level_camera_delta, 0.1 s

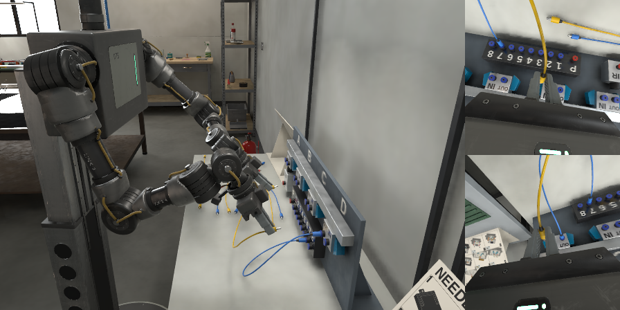R 95 506 773, 54 84 -5, 9 0 100, 12. L 127 553 1107, 74 67 -6, 8 0 100, 11. Base. Camera 731, 0 37 93, 100 0 0

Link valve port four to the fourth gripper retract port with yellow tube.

R507501500499499503488 L504507497499500502489 B500500500
